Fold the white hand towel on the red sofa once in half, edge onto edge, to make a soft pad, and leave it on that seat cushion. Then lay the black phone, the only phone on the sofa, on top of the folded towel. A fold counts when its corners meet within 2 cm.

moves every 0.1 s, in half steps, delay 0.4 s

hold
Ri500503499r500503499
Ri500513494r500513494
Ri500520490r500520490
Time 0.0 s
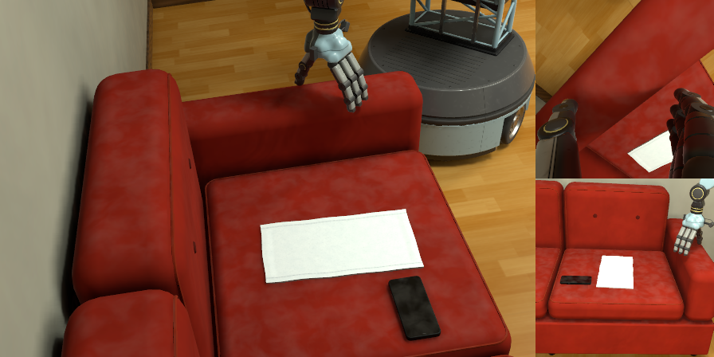C542 R516748614500600500579500438152t500408676i530590678m500590678r470590678e545587678

Ri500527483r500527483
Ri500521485r500521485
Ri500513490r500513490
Ri500507494r500507494
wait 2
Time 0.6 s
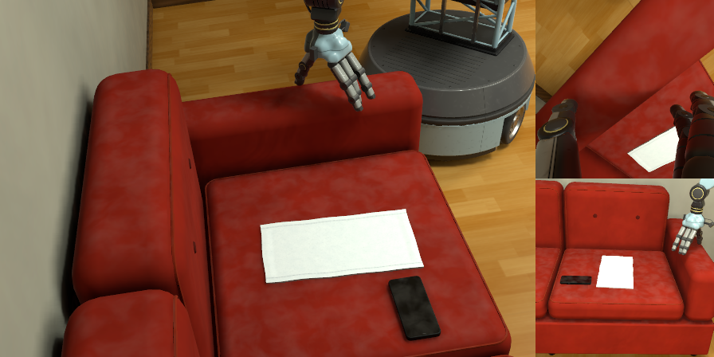C542 R516748614500600500579500438152t500407676i530615665m500590678r470615665e545587678

R500492483500512500500t500504500m500497500
R499480457502530499500t500507500m500493500
R499474432503548498500t500510500m500490500
R497474416504562495500t500510499m500490499
R499480408504568495500t500509499m500490499
R498486406502568496500t500508500m500490500
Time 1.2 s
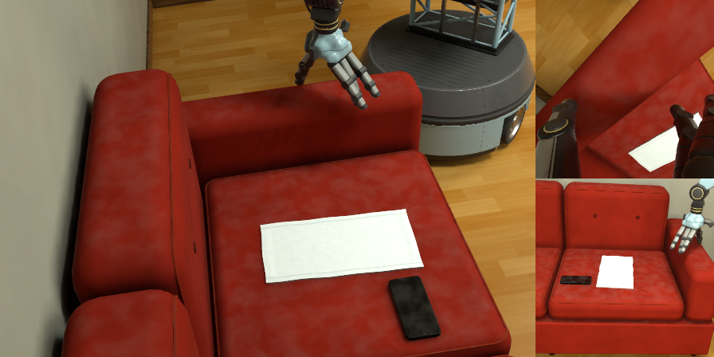C542 R515747613500600500577500436152t500408676i530625657m500589678r470625657e546587677

R498492403499568496500t500507500m500490500
R497496405499570496500t500506500m500490500
R498502406499570496500t500507500m500489500
R499506405499568496500t500508500m500489500
R498510406497568495500t500508499m500489500
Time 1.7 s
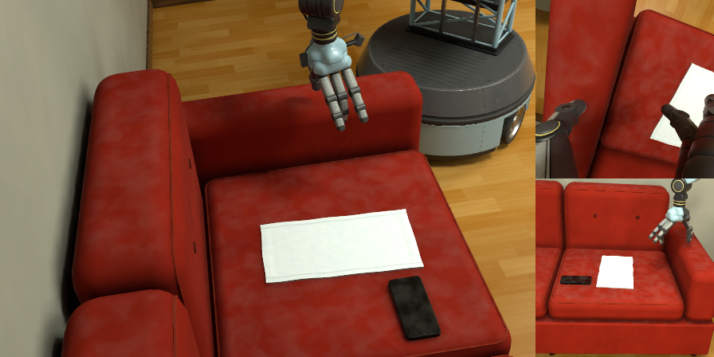C542 R515741591504600502531501405126t500423676i530625657m500573678r470625657e552593664

R498514406497568495500t500508500m500489500
R498514406495568496500t500508500m500489500
R498514406495568496500t500509500m500488500
R498512406495570496500t500510500m500488500
R498514406494570499500t500510500m500488500
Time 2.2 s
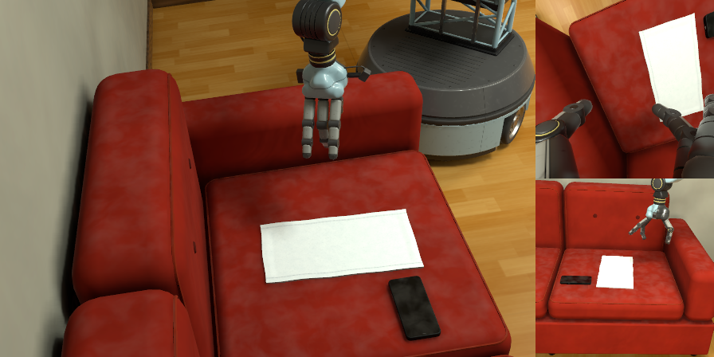C542 R515742565509600498466501406100t500433676i530625657m500556678r470625657e557609650

R498514406494568499500t500509500m500490500
R497510409493568500500t500509500m500495500
R495510420493560500500t500510500m500497500
R499506432493550500500t500511500
R496504456496532501500t500512500
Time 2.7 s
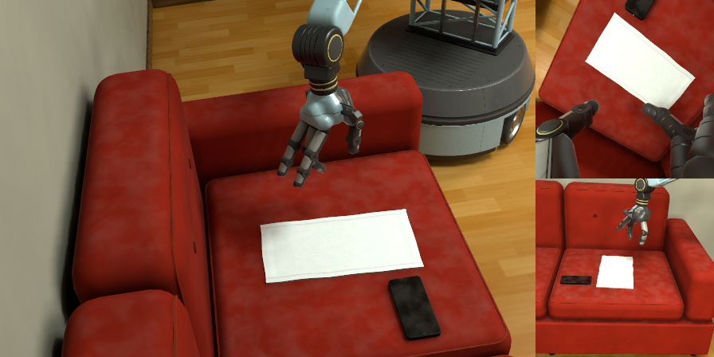C542 R514745536508599488413501452067t500447676i530625657m500537678r470625657e563634635

Rt500504499i500499501m500493499r500499501
R498498497498502501500t500512497i500494505m500478494r500494505
Rt500502500i500501500m500501500r500501500
Rt500502501
R500504500i500503498
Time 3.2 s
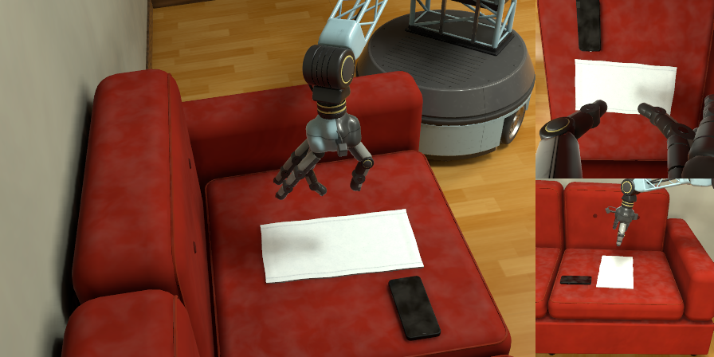C542 R514747519502598483400500493050t500460676i530625657m500533678r470625657e566652631

R500514500r500501499e500514500
R500530500e500530500
R498544501e500542500
R500552500e500548500
R500548500e500546500
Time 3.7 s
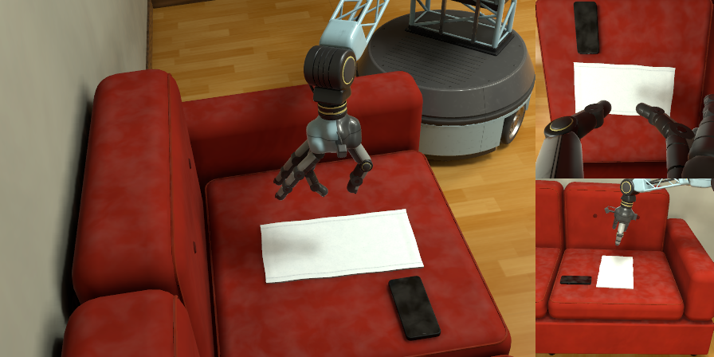C542 R514747519501598482400500494042t500465676i530625657m500530678r470624657e566652631

R500544500e500542500
R500532500e500534500
R500532500e500532500
R498532501e501532502
R498538501e500536503
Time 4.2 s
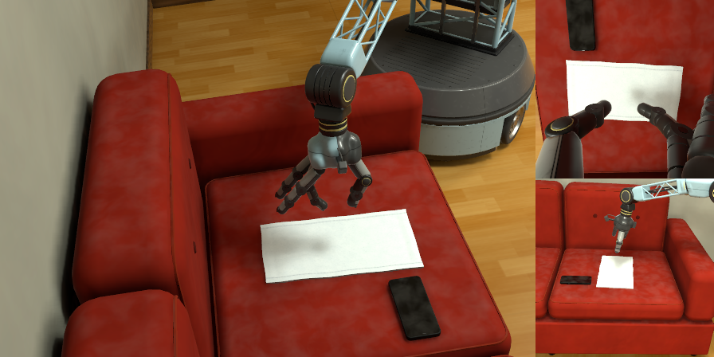C542 R514759519501598482400500494043t500465676i530625657m500532678r470624657e566663631

R500540500e501540502
R500538500e501538502
R502536499e501538502
R500530500e500534500
R500518500e501522502
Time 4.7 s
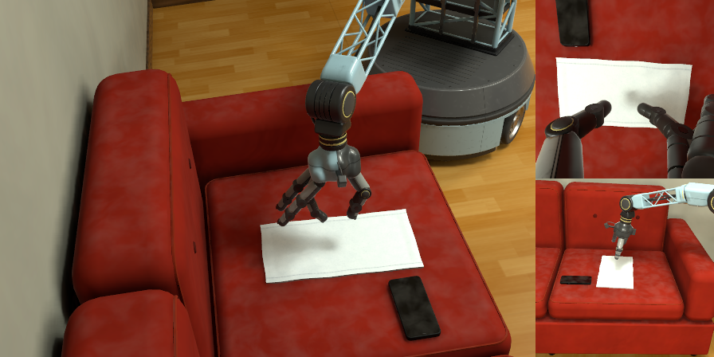C542 R514768519501598482400500494043t500465676i530625657m500532678r470624657e566673631

hold
hold
hold
hold
R500500500
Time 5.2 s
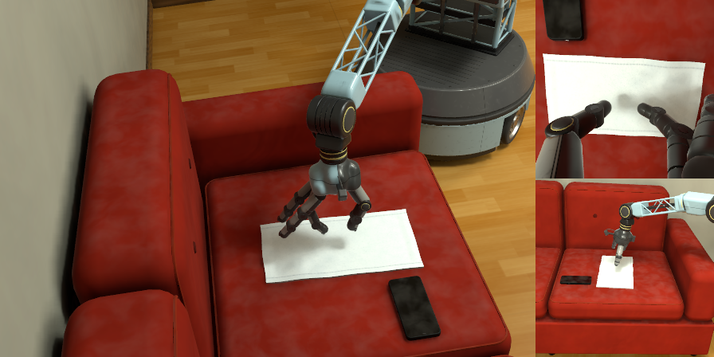C542 R514777519501598482400500494043t500465676i530625657m500532678r470624657e566682631

R499512498
R496536498497500500500
R495552496
R495550496
R497536495
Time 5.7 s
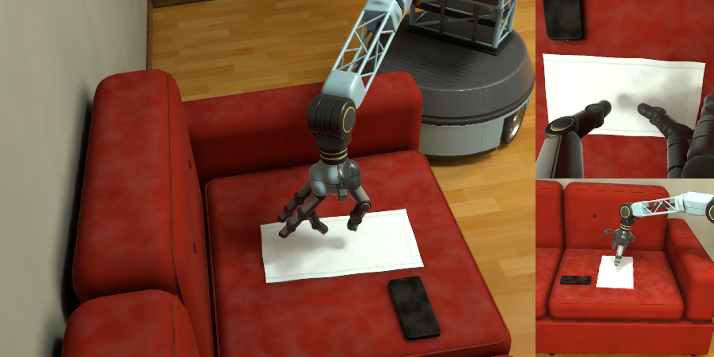C542 R514777519501598482400500494043t500465676i530625657m500532678r470624657e566682631

R499516498
hold
R500498500
hold
hold
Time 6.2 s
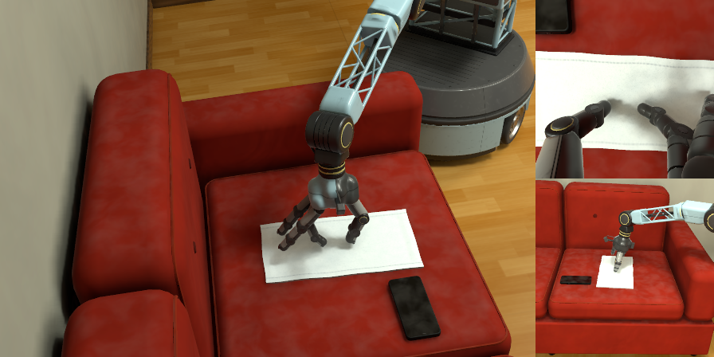C542 R513788518501598481400500494043t500465676i530625657m500532678r470624657e564693631

R500502500
hold
R500504500
hold
hold
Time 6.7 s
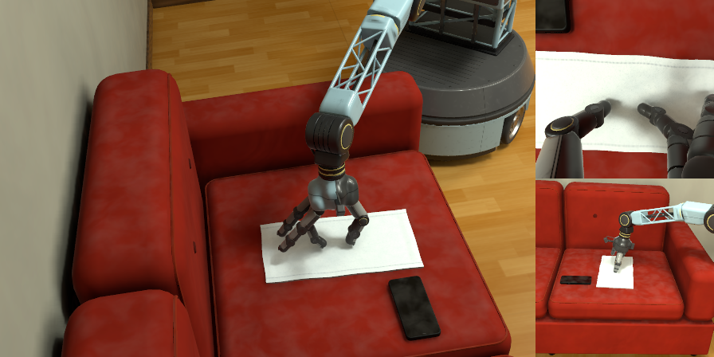C542 R513788518501598481400500494043t500465676i530625657m500532678r470624657e564693631

hold
R500500500
R500502500
R500504500
R500504500
R500504500
hold
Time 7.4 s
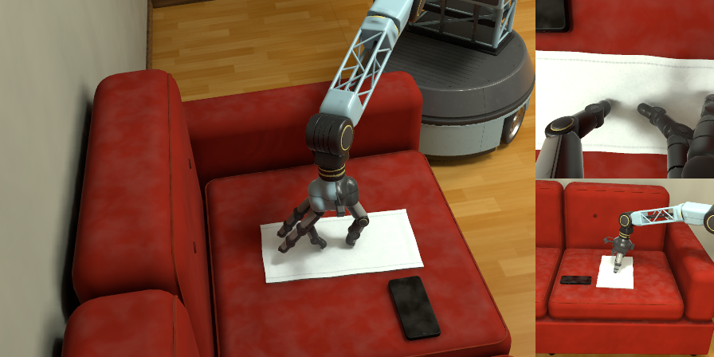C542 R513789518501598481400500494043t500465676i530625657m500532678r470624657e564693631

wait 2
Rt500501500
Rt500503500m500499501
Rt500506500m500496501
R500504500t500509499m500492500
Rt500511500m500489500
R500504500499500498500t500512500m500487500
Rt500504499i500499501m500493498r500499501
R501506502t500510497i500496504m500485495r500494505
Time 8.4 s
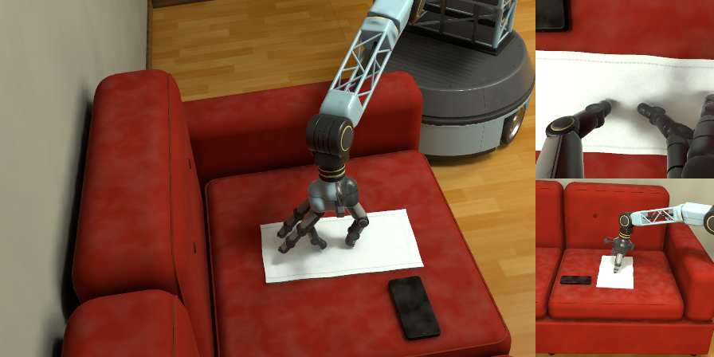C542 R513789518501598481400500494039t500468676i530625657m500531679r470624657e564694631

Rt500513495i500492507m500480492r500493506
Ri500492507r500492506
Ri500492507m500491497r500492506
R500500500t500507498i500491506m500493498r500492506
R500500500i500493505r500492505
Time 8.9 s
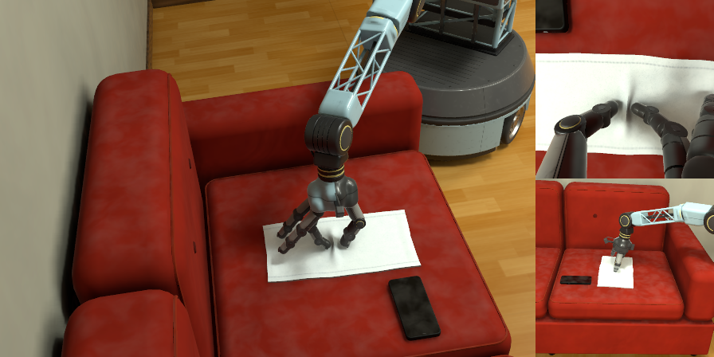C542 R513789518502598480400500494017t500478675i530624658m500519677r470623658e564694631

Rr500492505
R500498500t500505499i500501499m500496499r500492505
R500492500t500503499m500498500r500492505
R500488500t500502500i500504497m500499501r500493504
R497490500t500497500m500504501r500502499
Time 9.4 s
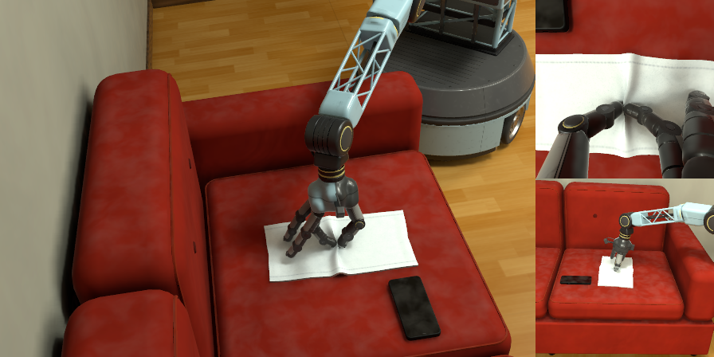C542 R513789518502598480400501494000t500485674i530607671m500508674r470610668e564694631

R496496501t500489501i500514490m500513502r500516490
Rt500484502i500521484m500519503r500520486
R500500500t500486502m500516502r500516489
R500508500t500491501i500511491r500511491
R500516500i500504496
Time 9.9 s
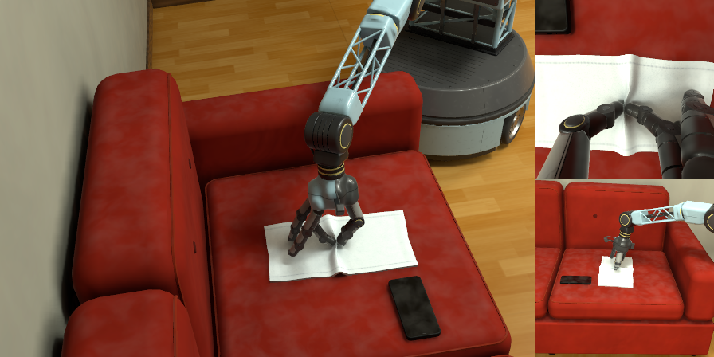C542 R512787518502598480400500494001t500485674i530604673m500510676r470601673e564692631

hold
R500504500i500502498r500501499
Ri500504496
Rm500502501
Rt500498500
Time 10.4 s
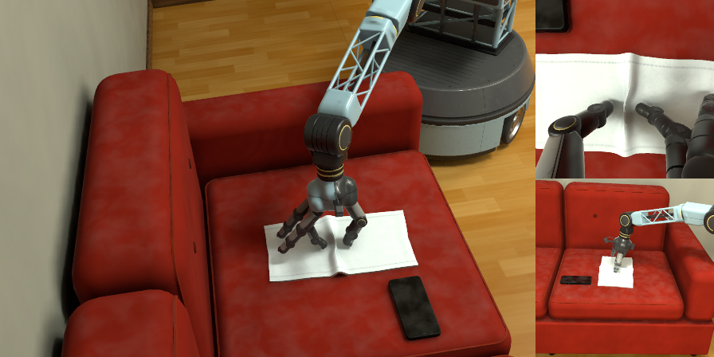C542 R512789518502598480400500494035t500470676i530624658m500528678r470624658e564694631

Ri500503498
Rt500501500m500500501
Rt500504500m500496500
hold
Rt500504500m500495500
Rt500505500m500495500
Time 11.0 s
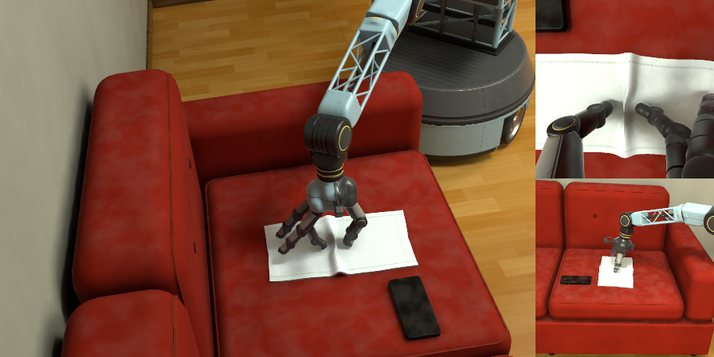C542 R512789518502598480400500494036t500469676i530623658m500528678r470625657e564695631

Rm500495500
Rt500505500m500495500
R501504502t500505500m500494500
Rt500505500
Rt500505500m500494500
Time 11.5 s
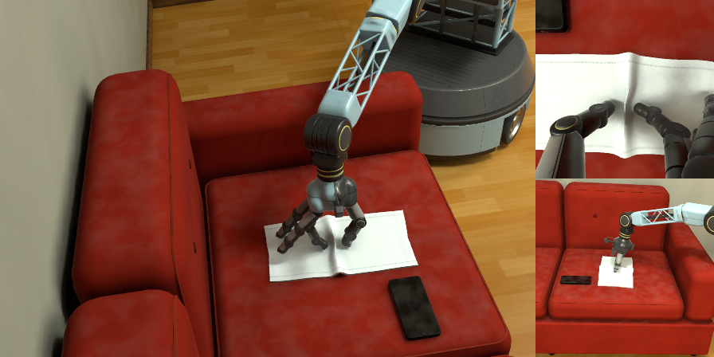C542 R512789518502598480400500494029t500473676i530625657m500525678r470625657e564695631

Rt500505500m500493500
R502504499t500506500m500493499
Rt500506500m500498499
R501504502t500506500
Rt500506499
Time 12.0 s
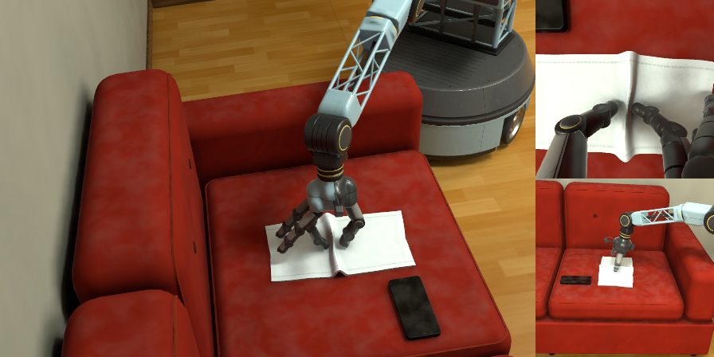C542 R512789518501598480400500494020t500478676i530625657m500521679r470625657e564694631

Rt500507500
hold
Rt500506500
R498504501t500504498m500496499
Rt500508496i500496504m500488496r500495504
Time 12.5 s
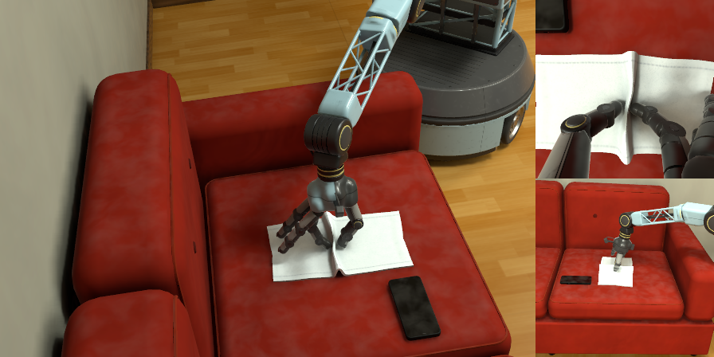C542 R512789518502598480400501494012t500484676i530625657m500519678r470625657e564694631

Rt500511494i500493506m500482493r500493506
Rt500512495i500493506m500482493r500493506
Ri500492506r500492506
Ri500492506r500492506
Ri500492506r500492505
Ri500492505r500492505
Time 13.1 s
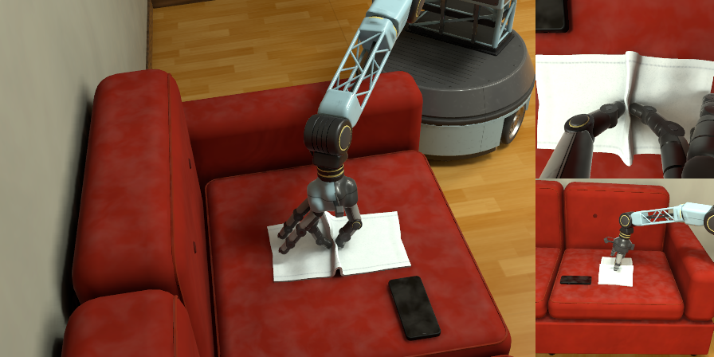C542 R512789518502598480400501494004t500489675i530620661m500516677r470620661e564694631

Ri500492505r500492505
Ri500493504r500492505
Ri500493504r500492505
R500498500i500494503r500492504
R493490500500500510500i500495502
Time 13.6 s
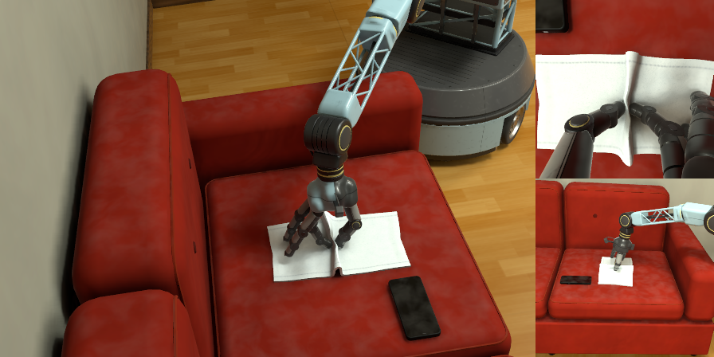C542 R512789518502598480400501494003t500489676i530609669m500516677r470609668e564694631

R484478499498500518500i500496502
R474466498497500524500i500496502r500496502
R462464498498500528500
R453468496499500530500
R445476495500500532500
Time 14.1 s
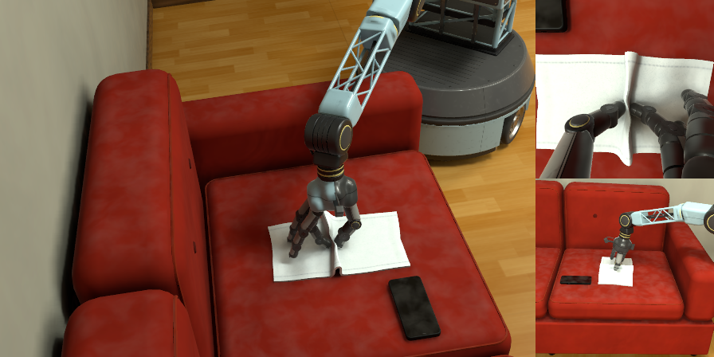C542 R511789518499598480400498494003t500490675i530599675m500516677r470598675e565692631

R432484497499502533500i500499500
R425490494499500533500
R419494496497500531500
R419498496497500531500
R431496495498500528500
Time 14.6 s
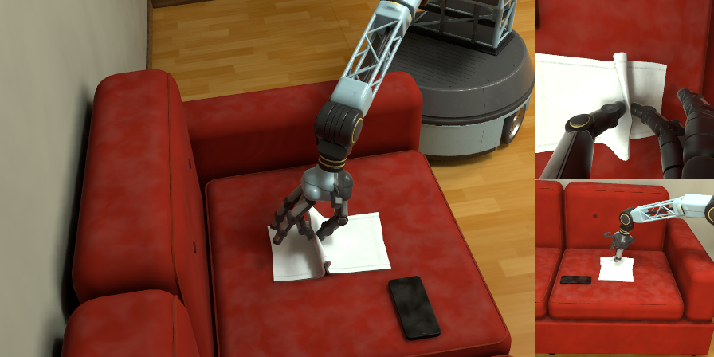C542 R498780517472594479405470494003t500491675i530595676m500517678r470595676e572682628

R451500496498500521500
R489500498499500508500
R532496500499500498500
R567496502500500490500
R585496506501500484500
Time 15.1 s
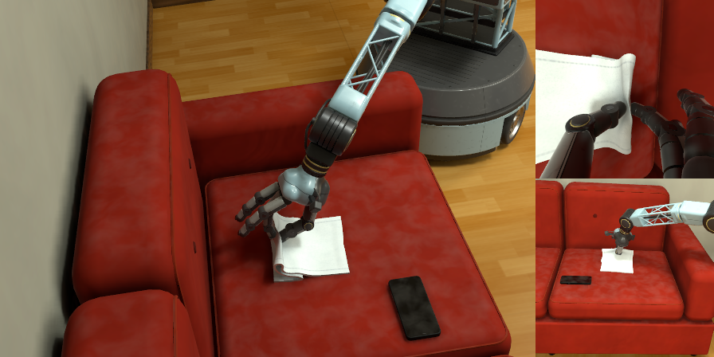C542 R479778516451584477415448494003t500491675i530594676m500517678r470594677e570691628

R593498508502500482500
R595496507502500482500
R592496506503500480500
R595496507503500480500
R593496508502500482500
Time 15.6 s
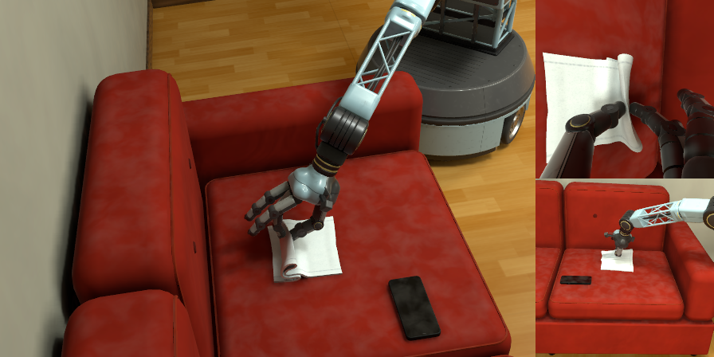C542 R489778516453585477413451494003t500491675i530594676m500517678r470594677e578682626

R595498507502500482500
R592500506502500482500m500482493
R592500506502500486500e517462507
R594500505502500489500e516462508
R594502505501500492500e511464509
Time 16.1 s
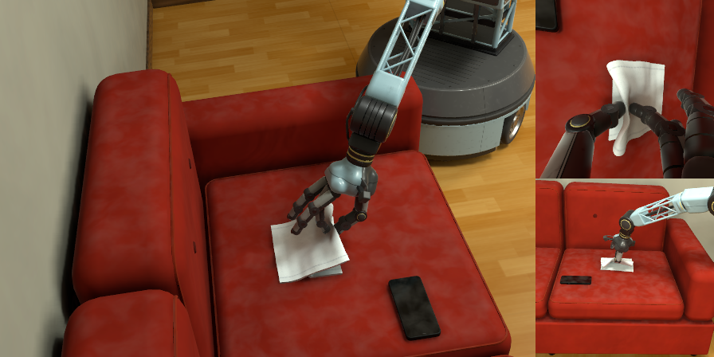C542 R514777518468592478406466494003t500491675i530594676m500517678r470594677e588666626

R594508505501500494500e507468510
R593514508e502476506
R592522506500500497500e502484506
R587526505500500497500e502492503
R571524504500500497500e503498500
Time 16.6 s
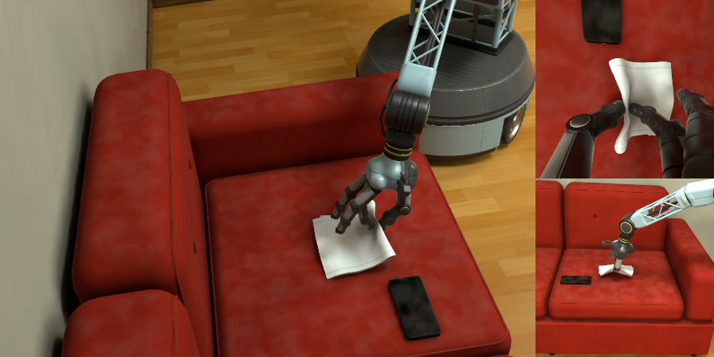C542 R540778519478595478403476494003t500490676i530594676m500516678r470594677e593655628

R551518503500500497500e502502499
R527512503e500502500
Re497502500
hold
hold
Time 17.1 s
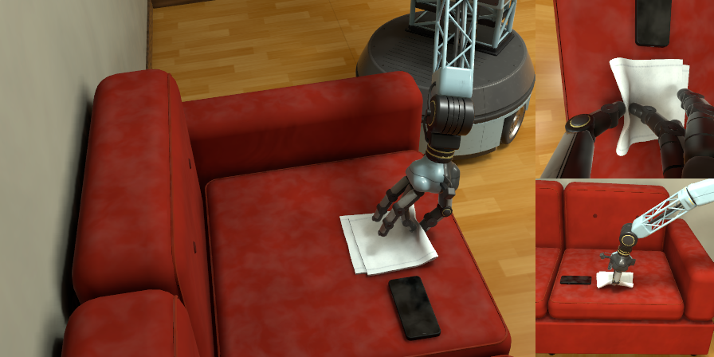C542 R563783521480596479403478494003t500490676i530594676m500516678r470594677e595651629

hold
Rt500509496i500502499m500484494r500502499
Rt500499498i500513493m500493497r500513493
Rt500487500i500517491m500504500r500520488
Rt500483500i500522486m500509500r500521487
Rt500483501i500518487m500511501r500519487
